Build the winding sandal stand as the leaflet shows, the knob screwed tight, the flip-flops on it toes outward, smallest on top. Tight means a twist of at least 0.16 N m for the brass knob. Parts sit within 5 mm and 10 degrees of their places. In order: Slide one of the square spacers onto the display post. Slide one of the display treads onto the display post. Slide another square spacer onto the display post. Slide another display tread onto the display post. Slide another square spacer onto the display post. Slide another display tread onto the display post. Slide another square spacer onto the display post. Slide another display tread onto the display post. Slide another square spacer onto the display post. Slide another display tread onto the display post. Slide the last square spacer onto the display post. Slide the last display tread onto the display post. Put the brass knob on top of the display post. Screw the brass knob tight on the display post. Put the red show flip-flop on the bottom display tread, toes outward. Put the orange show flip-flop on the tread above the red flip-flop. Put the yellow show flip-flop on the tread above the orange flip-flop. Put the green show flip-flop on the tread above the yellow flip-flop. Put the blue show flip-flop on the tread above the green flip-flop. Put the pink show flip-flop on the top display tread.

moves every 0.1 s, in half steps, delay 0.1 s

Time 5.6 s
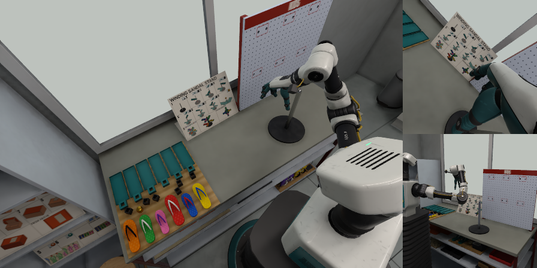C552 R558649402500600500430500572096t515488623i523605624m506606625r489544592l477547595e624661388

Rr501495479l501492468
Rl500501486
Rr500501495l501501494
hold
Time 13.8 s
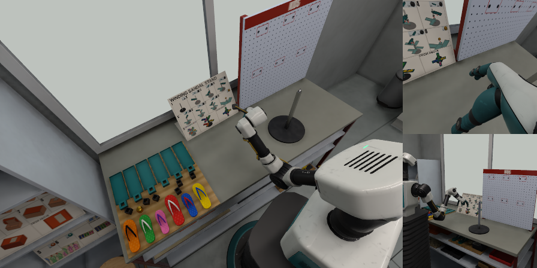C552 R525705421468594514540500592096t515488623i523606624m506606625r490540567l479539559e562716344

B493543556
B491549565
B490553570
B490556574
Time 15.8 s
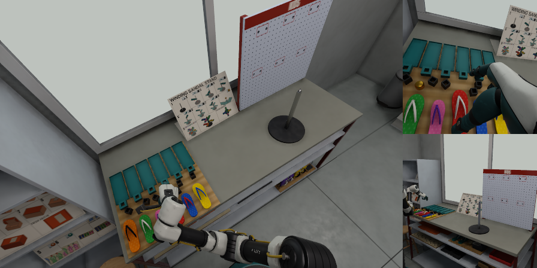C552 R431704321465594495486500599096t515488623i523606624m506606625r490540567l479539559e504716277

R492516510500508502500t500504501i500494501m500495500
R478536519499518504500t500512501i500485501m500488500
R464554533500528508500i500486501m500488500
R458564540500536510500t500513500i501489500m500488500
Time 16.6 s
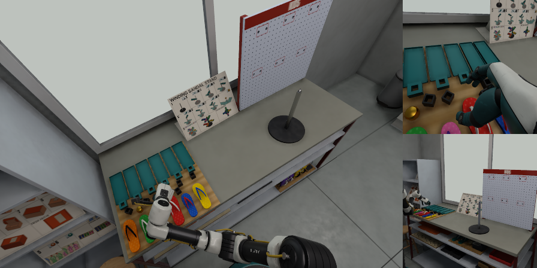C552 R418725334457590509522500598056t515511624i524580626m506583625r490540567l479539559e502715277

R490516510503510503500t501518498i499492499m500492498r500500497l500500498
R498502502502504502500t500502500i500497500m500497500r500500499l500500501
Rt501515497i499490498m500489498r500501498l500500499
Rt499494501i500502500m500501501r500500501l500500501
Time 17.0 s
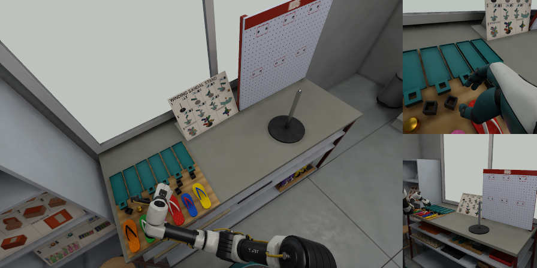C552 R416728337457589513528500596037t516522624i523574625m506576625r490540565l479539559e500714277

Rr500500501
hold
R501494496
R501492496
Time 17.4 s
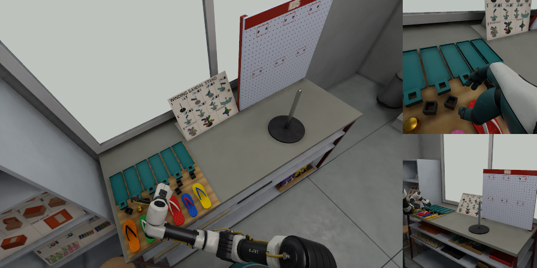C552 R416728337457589513528500596043t515518625i523576625m506576625r490540566l479539559e500714277

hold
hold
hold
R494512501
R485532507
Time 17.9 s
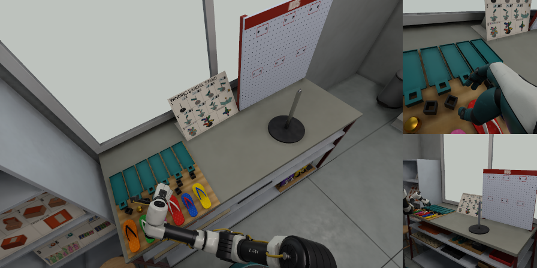C552 R416728336456589513528500596043t515518625i523576625m506577625r490540566l479539559e500714277

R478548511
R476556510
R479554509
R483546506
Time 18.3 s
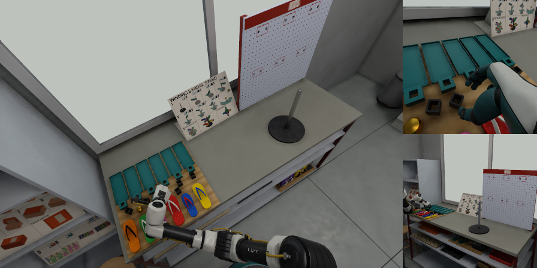C552 R412738339457589513528500596043t515518625i523576625m506577625r490540566l479539559e498712277

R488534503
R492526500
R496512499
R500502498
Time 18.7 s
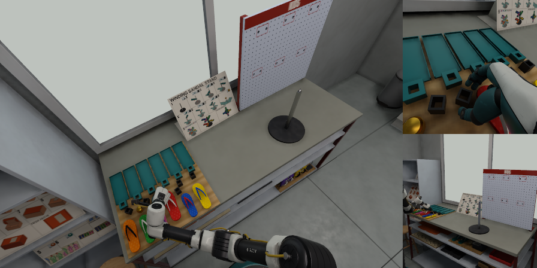C552 R408748340457589513528500596043t515518625i523576625m506577625r490540566l479539559e496711277

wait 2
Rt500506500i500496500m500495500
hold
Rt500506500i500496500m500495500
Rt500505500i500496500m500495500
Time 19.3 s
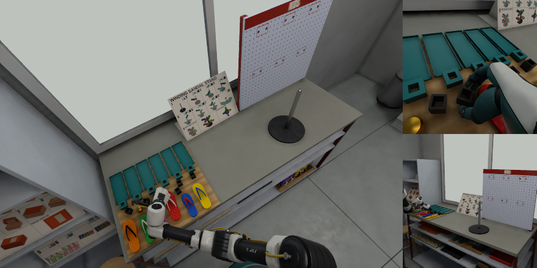C552 R408748340456589513528500596036t515522625i523573625m506573625r490540566l479539559e496711277

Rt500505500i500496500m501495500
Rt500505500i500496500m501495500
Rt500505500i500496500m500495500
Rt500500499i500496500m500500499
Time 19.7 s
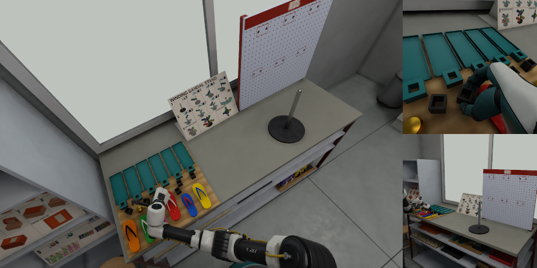C552 R408748340457589513528500596026t515527625i523568625m507568626r490540566l479539559e496711277

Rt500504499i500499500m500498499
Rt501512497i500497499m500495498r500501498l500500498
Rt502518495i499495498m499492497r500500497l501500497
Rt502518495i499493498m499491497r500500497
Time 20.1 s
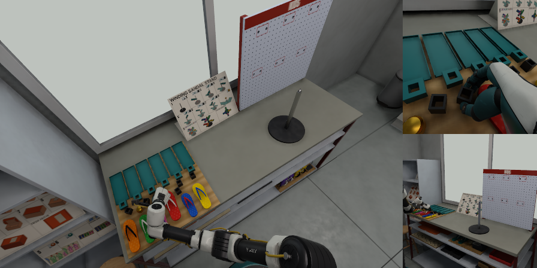C552 R408748340457589513528500596024t515528624i524567625m507567625r490540565l478539558e496711277

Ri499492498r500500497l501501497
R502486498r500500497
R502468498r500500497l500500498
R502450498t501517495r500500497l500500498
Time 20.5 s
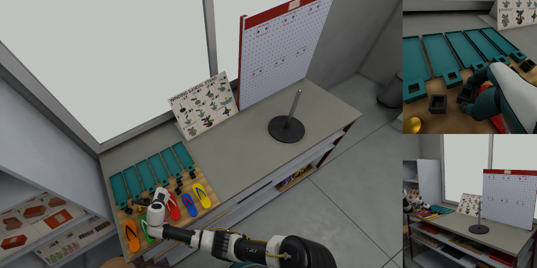C552 R408745340456589513528500596023t515529624i523567625m506567625r490540561l479540555e496711277

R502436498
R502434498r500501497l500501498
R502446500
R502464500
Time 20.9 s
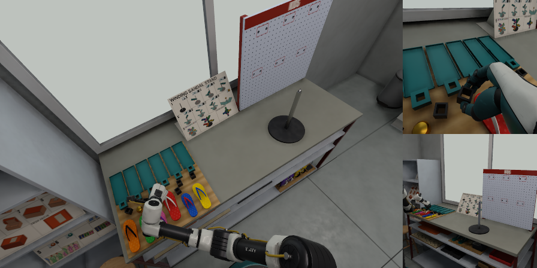C552 R408734340456589513528500596023t515529624i523567625m506567625r490541558l479540552e495710278

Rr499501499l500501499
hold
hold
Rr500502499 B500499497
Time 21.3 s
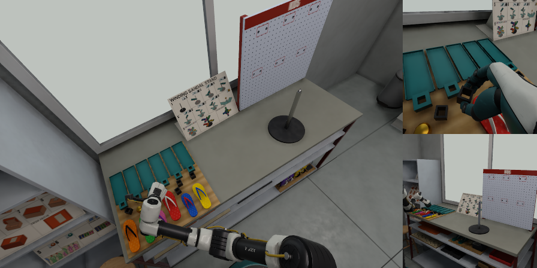C552 R408732340457589513528500596023t515529624i523567625m506567625r490542557l478542551e494709278

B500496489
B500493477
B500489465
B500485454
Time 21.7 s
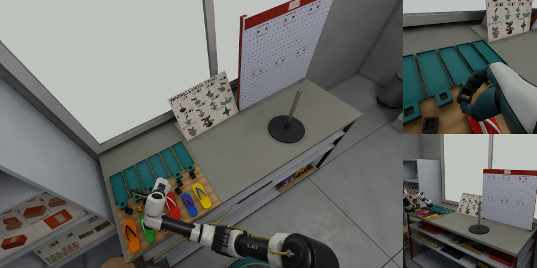C552 R415732348457589515533500594023t515529624i523567625m506567625r490543556l478542551e497709282

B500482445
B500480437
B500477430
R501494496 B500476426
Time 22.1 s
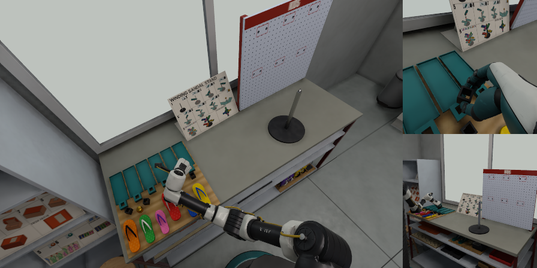C552 R447732381461589524552500586023t515529624i523567625m506567625r490543556l478542551e515709300

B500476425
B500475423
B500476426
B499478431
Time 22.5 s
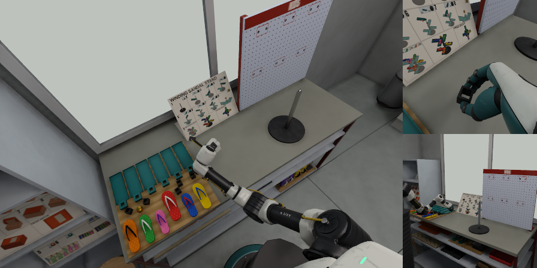C552 R490732409467589532570500572023t515529624i523567625m506567625r490543556l478542551e538709314

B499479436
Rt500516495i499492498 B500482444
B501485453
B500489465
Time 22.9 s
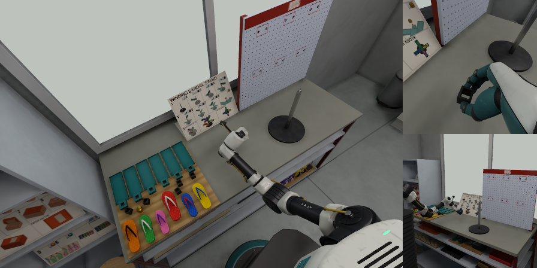C552 R527732423473589537581500559023t514529624i523567625m506567625r490543556l478542551e557709321

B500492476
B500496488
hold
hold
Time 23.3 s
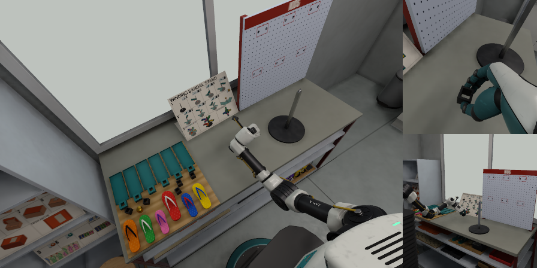C552 R537732425475589538584500555023t514529624i523567625m506567625r490543556l478542551e562709322

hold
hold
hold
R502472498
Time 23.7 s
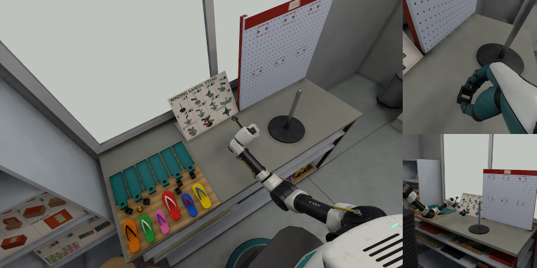C552 R536732425475589538584500555023t514529624i523567625m506567625r490543556l478542551e562709322

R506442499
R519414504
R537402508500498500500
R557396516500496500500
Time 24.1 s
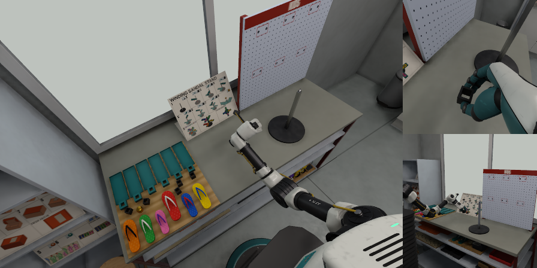C552 R540716426475589538583500555023t514529624i523567625m506567625r490543556l478542551e563706327

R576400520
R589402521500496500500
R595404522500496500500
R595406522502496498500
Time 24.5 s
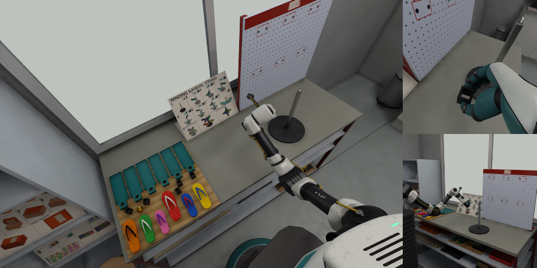C552 R556699431474589537582500557023t514529624i523567625m506567625r490543556l478542551e572702335

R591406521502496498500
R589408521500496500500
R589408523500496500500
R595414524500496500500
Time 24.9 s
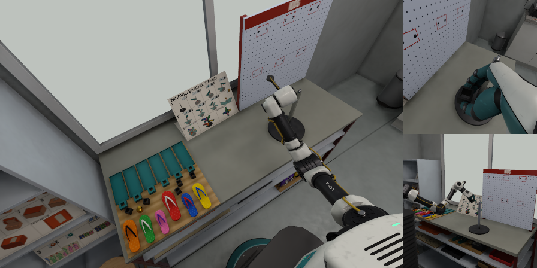C552 R575680436473589537580499560023t514529624i523567625m506567625r490543556l478542551e587692345

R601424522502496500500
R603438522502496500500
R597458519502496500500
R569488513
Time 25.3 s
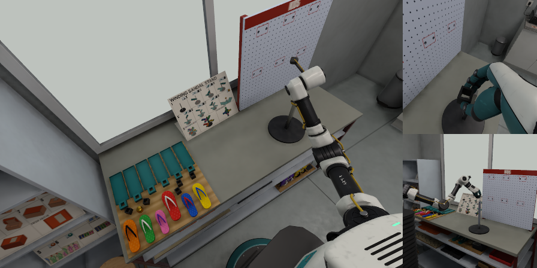C552 R599665442472589536578499563023t514529624i523567625m506567625r490543556l478542551e607677350

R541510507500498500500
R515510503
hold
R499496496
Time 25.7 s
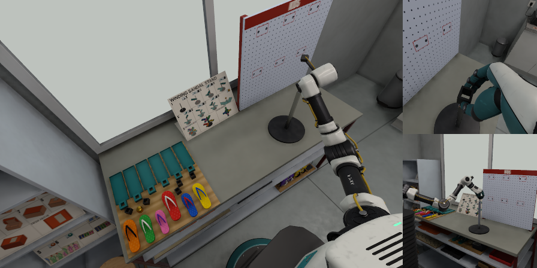C552 R605667444471589536577499564023t514529624i523567625m506567625r490543556l478542551e613676349

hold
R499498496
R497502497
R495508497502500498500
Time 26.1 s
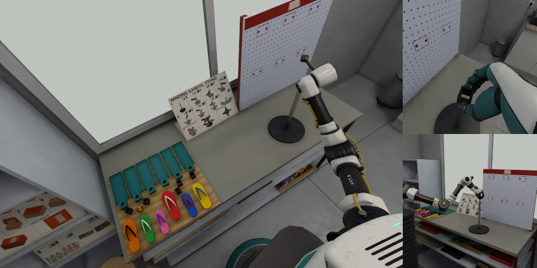C552 R604667444471589536577499563023t514529624i523567625m506567625r490543556l478542551e613677349

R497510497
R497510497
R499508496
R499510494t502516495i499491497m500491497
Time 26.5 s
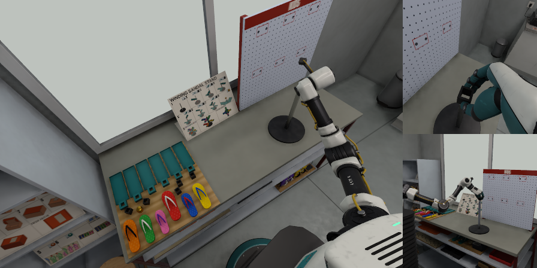C552 R604670444472589536577498564023t514529624i523567625m506567625r490543556l478542551e615678347

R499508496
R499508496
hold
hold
